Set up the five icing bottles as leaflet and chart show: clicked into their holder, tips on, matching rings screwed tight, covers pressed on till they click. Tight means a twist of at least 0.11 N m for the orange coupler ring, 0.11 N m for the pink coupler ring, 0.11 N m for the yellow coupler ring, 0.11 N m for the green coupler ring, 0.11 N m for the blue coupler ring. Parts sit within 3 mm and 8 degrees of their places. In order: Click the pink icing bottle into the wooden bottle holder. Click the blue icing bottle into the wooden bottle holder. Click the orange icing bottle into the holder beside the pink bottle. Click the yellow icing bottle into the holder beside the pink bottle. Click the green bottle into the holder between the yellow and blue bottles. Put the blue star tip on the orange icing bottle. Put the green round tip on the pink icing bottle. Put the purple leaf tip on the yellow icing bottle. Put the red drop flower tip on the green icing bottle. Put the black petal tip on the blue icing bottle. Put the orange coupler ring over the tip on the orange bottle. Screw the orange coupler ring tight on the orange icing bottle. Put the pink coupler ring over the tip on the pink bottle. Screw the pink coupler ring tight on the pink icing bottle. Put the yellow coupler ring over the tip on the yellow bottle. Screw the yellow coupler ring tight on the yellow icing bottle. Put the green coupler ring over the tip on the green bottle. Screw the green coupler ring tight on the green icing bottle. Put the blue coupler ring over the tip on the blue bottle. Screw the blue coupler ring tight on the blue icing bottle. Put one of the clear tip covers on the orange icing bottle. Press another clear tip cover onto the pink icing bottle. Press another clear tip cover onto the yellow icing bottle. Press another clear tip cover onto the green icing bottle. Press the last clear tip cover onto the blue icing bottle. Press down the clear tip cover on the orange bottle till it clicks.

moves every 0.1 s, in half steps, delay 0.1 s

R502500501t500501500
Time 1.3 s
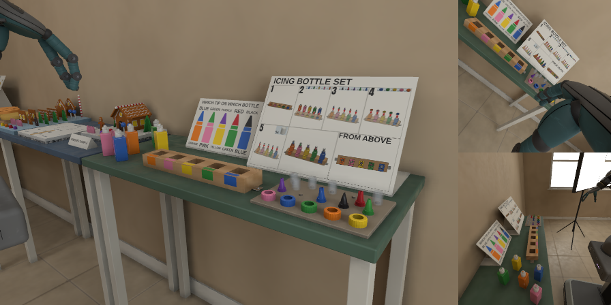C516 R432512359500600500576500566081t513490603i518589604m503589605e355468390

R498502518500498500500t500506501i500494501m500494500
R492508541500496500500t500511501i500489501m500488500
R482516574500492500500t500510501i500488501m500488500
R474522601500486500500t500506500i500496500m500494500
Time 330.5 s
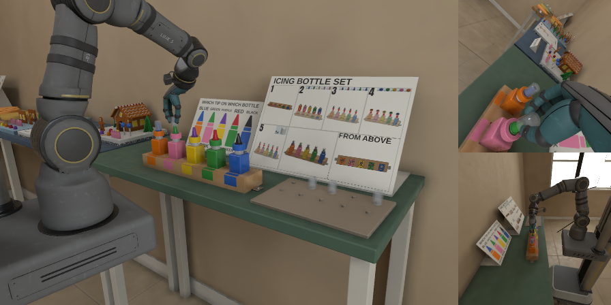C516 R455549491500600500437500577014t512526604i520552604m505553605e432477411

R501524498
R502518501
R503514499t502513496i499495499
R503512499
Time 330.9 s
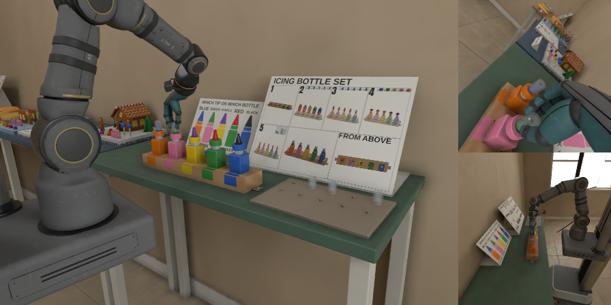C516 R455553491500600500437500577014t512526604i520552604m505553605e433477412

R501510498
hold
hold
R503508499t501510497i499496499m500494498
Rt500503499i500499499m500498499
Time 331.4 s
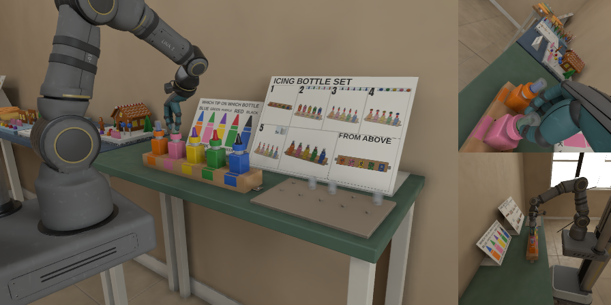C516 R455554491500600500437500577014t513526604i520552605m505553605e434477412

Rt500499500i500501500m500501500
R501504498t500499500i500502500
Rt500498500i500502500m500502500
R501492498t500498500i500502500m500503500
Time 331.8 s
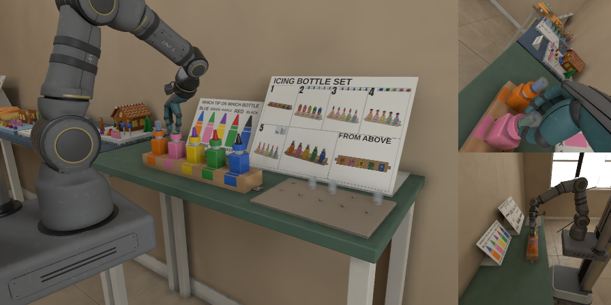C516 R455554491500600500436500577017t513524604i520553605m505554605e434478413

R503470499500502500500t500494500i500506500m500506500
R512448496500504500500t500491501i500510501m500510501
R543444478500510500500i500509501
R577456455500514500500t500494500i500506500
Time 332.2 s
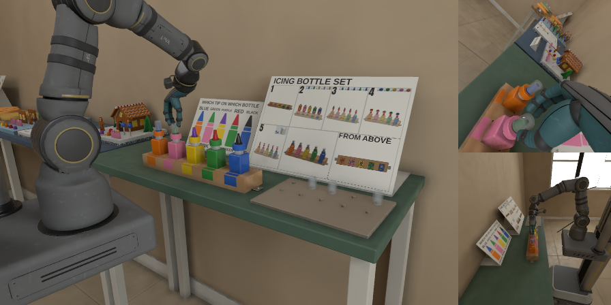C516 R456549490500600500438500578032t513518604i520561605m505562605e433477411

R607476439500518500500t500497500
R619490432500518500500
R622500432498518499500i500501500
R624502431498518499500
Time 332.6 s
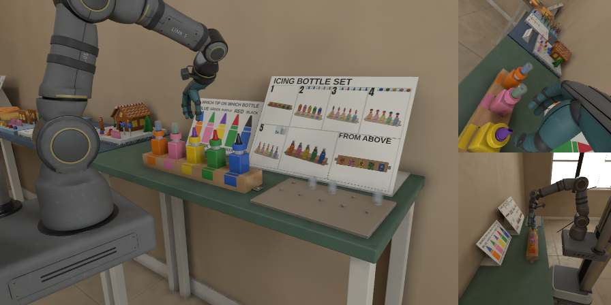C516 R473545481500600500446500584039t513513604i520565605m505565605e434477409

R624502431498518499500
R624502431500520500500
R623504430500520500500
R623504430500520500500
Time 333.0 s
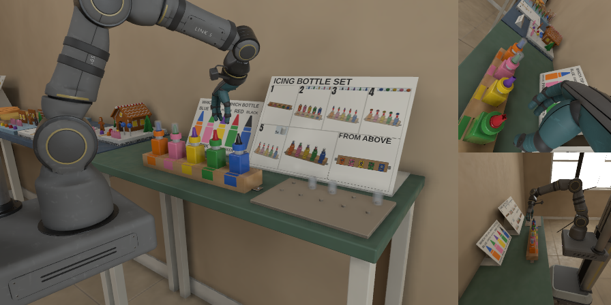C516 R492545470500600500454500589040t513513604i520565605m505565605e442479409

R623510430500518500500
R621518433501518498500
R614540436501518498500
R606562441499520497500
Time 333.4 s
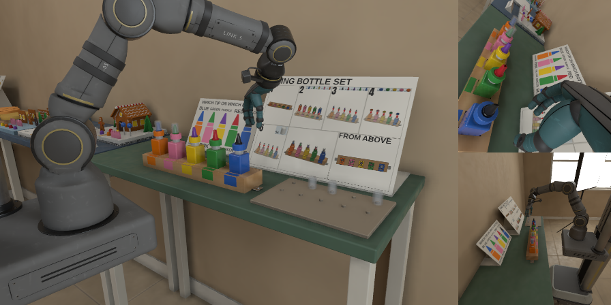C516 R515547457500600500466500594040t513513604i520565605m505565605e453484410

R600578444498520499500
R597584447498520499500
R596586446500518500500
R593584446501518498500
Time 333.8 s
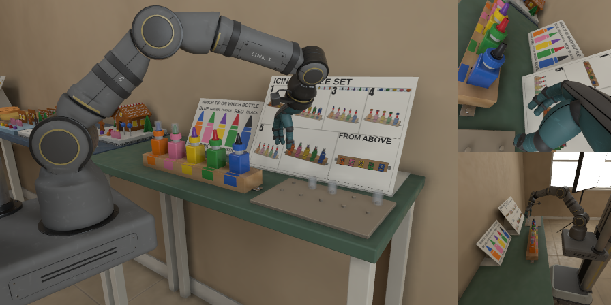C516 R532560448500600500477500597040t513513604i520565605m505565605e465494409

R580576455501516498500
R564560465501512498500
R539538480
hold
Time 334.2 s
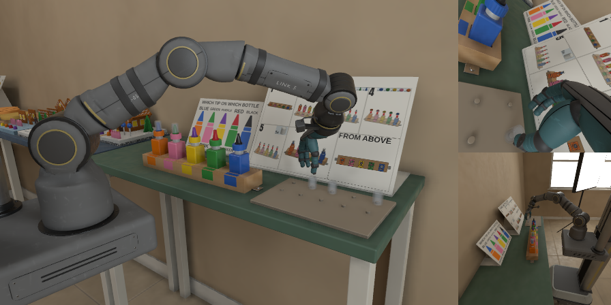C516 R546573440500600500485500599040t513513604i520565605m505565605e476507406

hold
hold
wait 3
R499498502
hold
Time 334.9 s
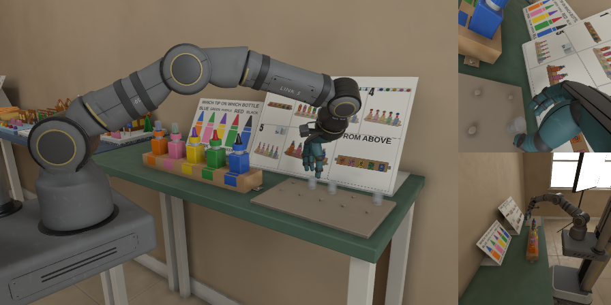C516 R547574439500600500485500599040t513513604i520565605m505565605e478510406

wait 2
R499514502
R499528502t500503500i500497500m500497500
R499540502t500505500i500495500m500495500
R499538502t500505500m500495500
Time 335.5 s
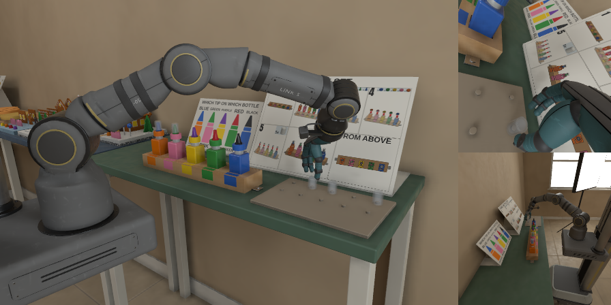C516 R547576440500600500485500599039t513514604i520565605m505565605e478510406

R500528500t500505500i500496500m500495500
R500514500t500501500i500500501m500499500
R500502500498500499500t500505499i500498500m500497499
Rt500501500m500497500
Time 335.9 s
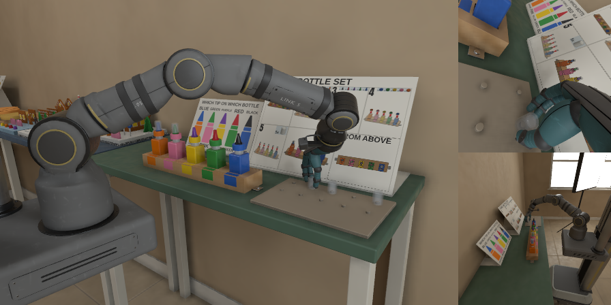C516 R547581440500600500485500599029t513519605i520560605m505559605e479512406

Rt500504500i500494500m500495500
R500500500t500503500i500495500m500496500
Rt500504500i500495500m500495500
Rt500504500i500496500
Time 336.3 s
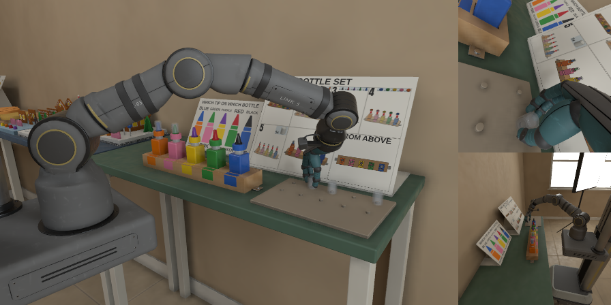C516 R547581440500600500485500599022t513522604i520557606m505555605e479512406

hold
Rt500503499i500498499m500499499
Rt500509497i499496498m500496498
Rt501515495i499493497m500494497
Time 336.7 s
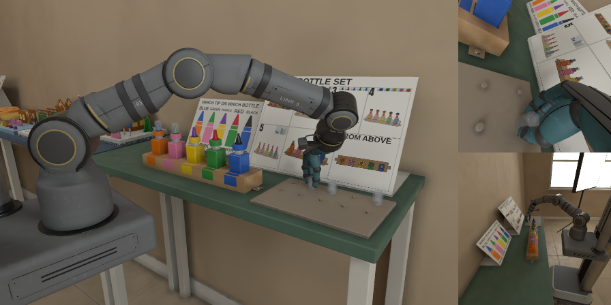C516 R547581440500600500485500599017t513524605i520553606m505552605e479512406

Rm500494497
Ri499492498m500493497
hold
hold
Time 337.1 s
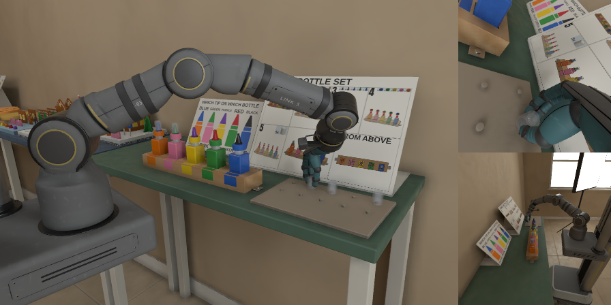C516 R547581440500600500485500599014t513526604i520553605m505551604e479512406

R496476502t502514496
R486454507500498500500
R463430519500494500500
R440420530502490501500
